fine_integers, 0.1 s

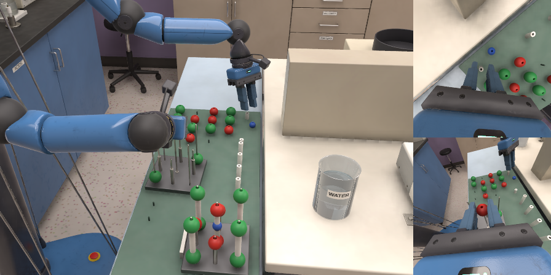R 512 -44 175, -3 88 -47, 100 4 0, 26. L 668 266 64, 21 -21 -96, -71 -71 0, 23. Base. Camera 752 -860 714, -16 81 -57, 98 18 -2
51239,-4352,17522,-15250,-15843,-9181,2609,66804,26566,6419,27710,-11499,4151,2303,0,0,0

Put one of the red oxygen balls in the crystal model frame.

51268,-4450,16685,-15245,-15837,-9193,1728,66821,26551,6414,27711,-11500,4147,2303,2,4,1
